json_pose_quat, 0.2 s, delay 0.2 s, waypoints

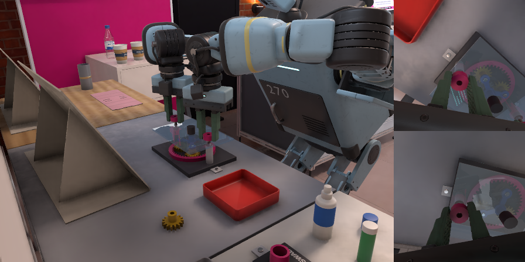R 496 -71 88, 0 0 -100, -46 89 0, 27. L 493 92 89, 0 0 -100, 47 -88 0, 25. Base. Camera 912 724 413, -48 -79 -38, -84 54 -4
{"right": {"position": [0.496, -0.071, 0.088], "rotation": [0.000, 0.239, -0.971, -0.001], "gripper": 0.027}, "left": {"position": [0.493, 0.092, 0.089], "rotation": [0.000, -0.971, -0.241, -0.001], "gripper": 0.025}, "base": [0.000, 0.000, 0.000]}

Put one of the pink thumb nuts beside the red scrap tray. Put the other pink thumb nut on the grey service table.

{"right": {"position": [0.496, -0.072, 0.099], "rotation": [0.000, 0.236, -0.972, 0.000], "gripper": 0.014}, "left": {"position": [0.491, 0.094, 0.101], "rotation": [0.002, -0.971, -0.238, 0.000], "gripper": 0.014}, "base": [-0.001, 0.000, 0.000]}
